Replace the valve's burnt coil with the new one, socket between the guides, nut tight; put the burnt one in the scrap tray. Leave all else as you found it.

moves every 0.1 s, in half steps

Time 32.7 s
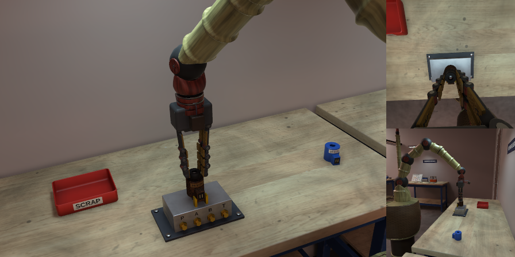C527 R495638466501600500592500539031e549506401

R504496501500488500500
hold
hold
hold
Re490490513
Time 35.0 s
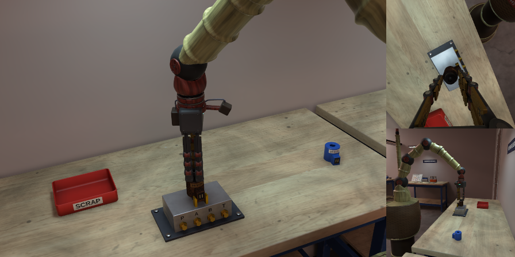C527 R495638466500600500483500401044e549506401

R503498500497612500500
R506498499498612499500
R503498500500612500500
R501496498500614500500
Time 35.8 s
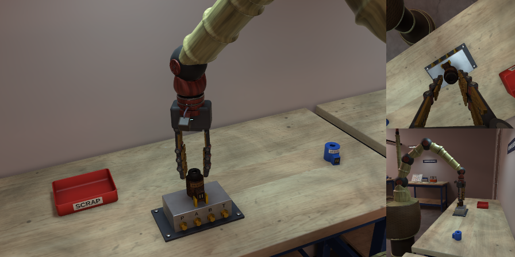C527 R495638466500600500403500524044e549506401

R503496500498614499500
R503498500500612500500
R503498500500612500500
R504498498500612500500
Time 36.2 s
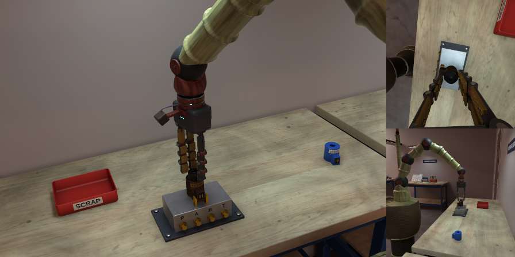C527 R495638467500600500444500583044e549506402

R503496500500614500500
R501496498500614500476
R503498500500612500500
R503498500500604500500
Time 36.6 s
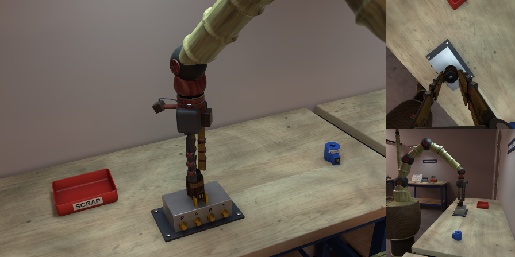C527 R495638466500600500533500595043e549506402

R503498500500568500500
hold
hold
hold
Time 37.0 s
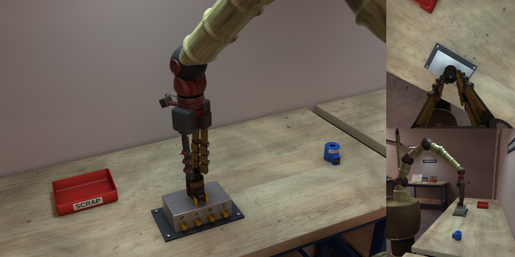C527 R495639466500600500559500581031e549506402

hold
hold
R503496500500458500500
R503496500500416500500
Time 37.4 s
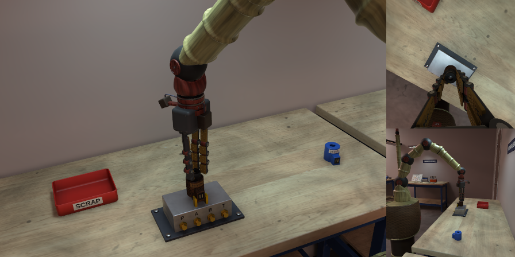C527 R495639466500600500550500587030e549506402

R503496500500398500500
R502496497500398500500
R502496497502398501500
R502496497499398502500
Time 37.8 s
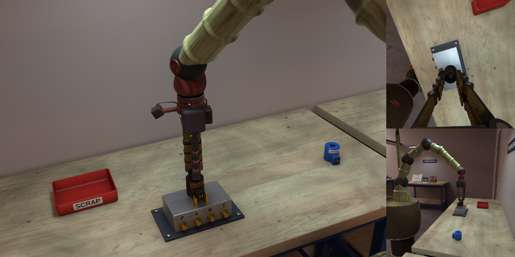C527 R496639467500600500478500597030e549506401

R502494497500396500500
R504494495502396501500
R502494494499396502500
R503494492499398502500
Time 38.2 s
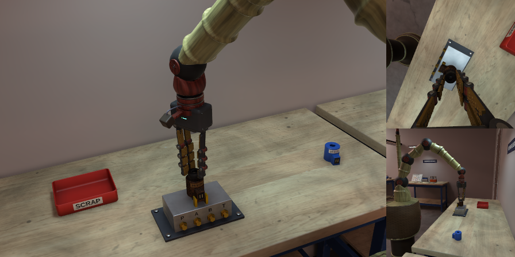C527 R495638467501600500417500555030e549507401

R503494492499398502500
R505494494499396502500
R506492492499396502500
R506492492499398502500
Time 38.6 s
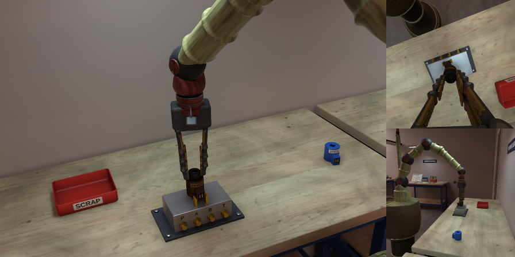C527 R495638467500600500400501493030e549506401

R506494492500398500500
R505498494498404499500
R506498495498438499500
hold
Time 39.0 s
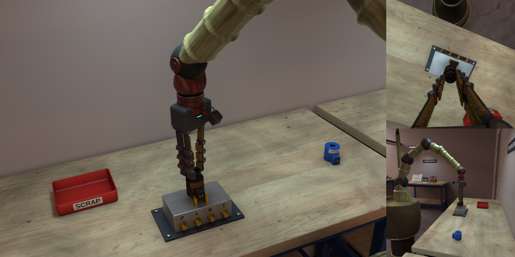C527 R495638467499600501430500428030e550506401

R508498493498496499500
hold
hold
R508500493497502498513
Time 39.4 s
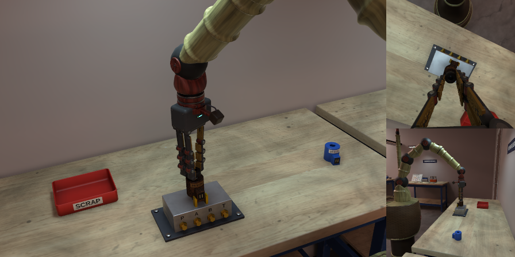C527 R495638467499600501432500427030e550506401

R508502493
hold
hold
hold
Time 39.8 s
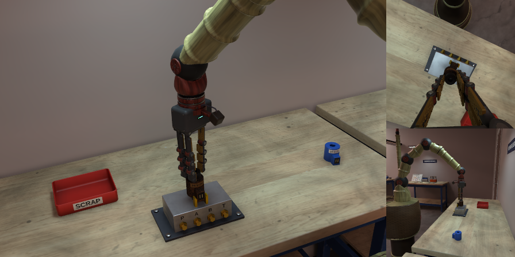C527 R495638466500600500432500427034e550506401

R503498500
hold
hold
hold
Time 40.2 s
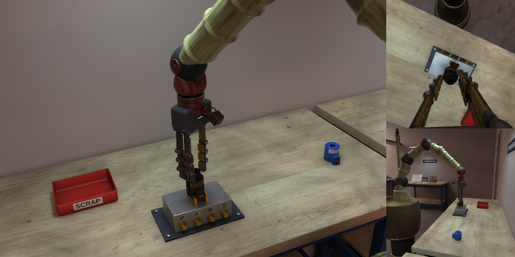C527 R495638466500600500431500427043e549507401

hold
R503496500500542500500
R503496500500584500500
R503496500500602500500
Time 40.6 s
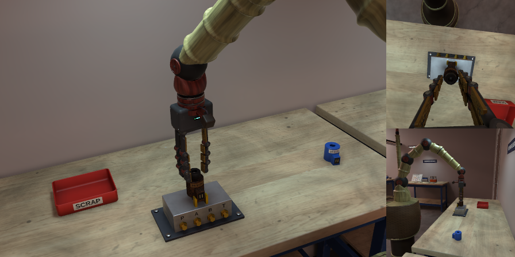C527 R495638466500600500409500459043e549507401

R503498500500602500500
R503498500500602500500
R503496500500604500500
R503496500498604499500
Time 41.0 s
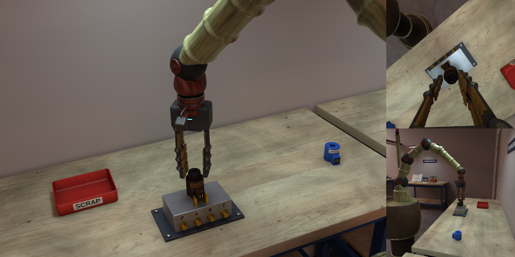C527 R495638466500600500405500533043e549507401

R504496498498602499500
R503496500500602500500
R503496500500602500500
R503496500500604500500
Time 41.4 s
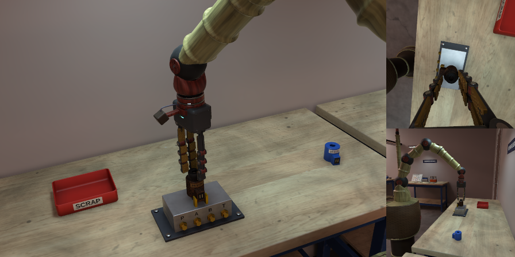C527 R496638466501600500453500588043e549507401

R503498500500604500500
R501496498500602500500
R501496498500602500476
R503496500500602500500
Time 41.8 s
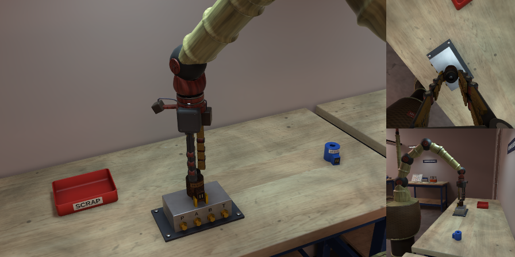C527 R495638466501600500526500596043e549507401

R503498500500596500500
R503496500500562500500
hold
hold
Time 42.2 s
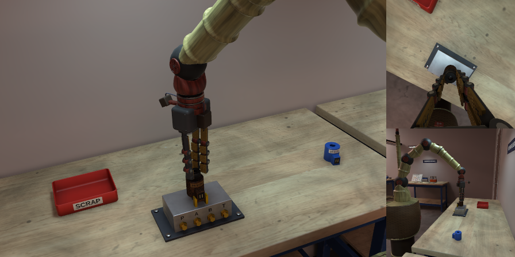C527 R495638466501600500559500580031e549507401

hold
hold
hold
R503496500502454501500
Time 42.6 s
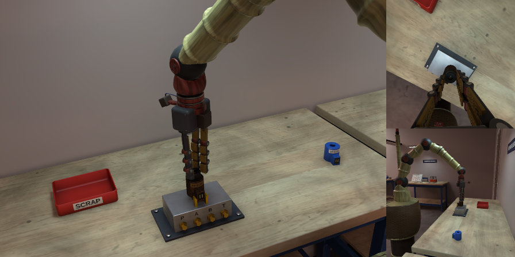C527 R495638466500600500557500582030e549507401

R503496500502410501500
R503496500500390500500
R503496500500388500500
R501496498499386502500
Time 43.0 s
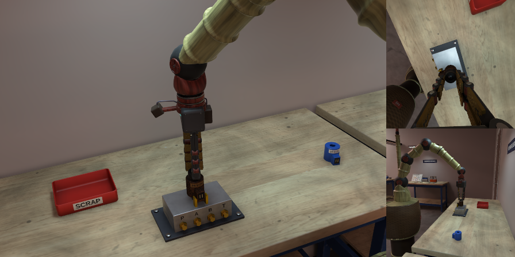C527 R496638467500600500480500598030e549507401

R502496497499386502500
R502496497500388500500
R502496494500388500500
R502496494500386500500
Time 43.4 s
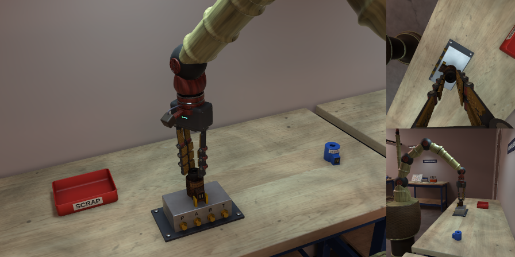C527 R495638467500600501414500552030e550507401

R502494494499386502500
R505494494498388499500
R505496494498388499500
R505496494498386499500
